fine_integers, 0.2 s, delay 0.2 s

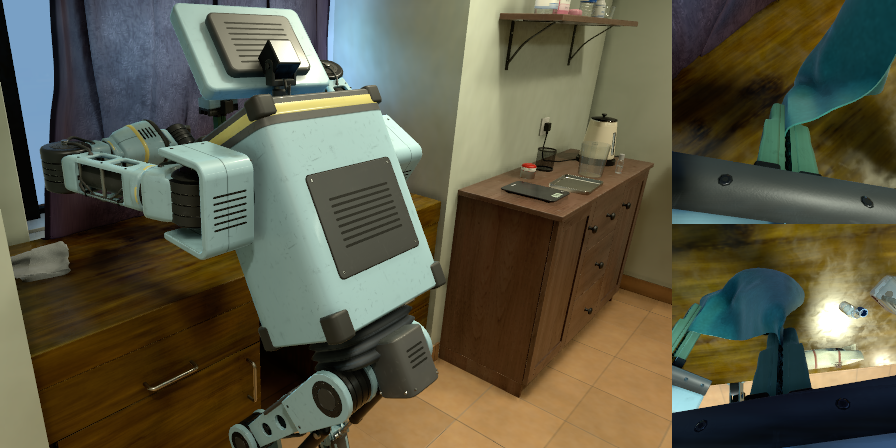R 579 -152 1075, 6 -6 -100, 13 -99 7, 2. L 583 -36 962, 59 -43 -69, -73 -64 -23, 2. Base. Camera -731 745 1399, 63 -69 -36, -73 -69 4
57885,-15232,107500,30649,2106,904,189,58291,-3563,96167,24753,-12662,11813,192,0,0,0

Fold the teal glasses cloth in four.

57903,-14619,106742,30037,6034,1116,0,58268,-1065,97299,24814,-14713,10284,0,0,13,2
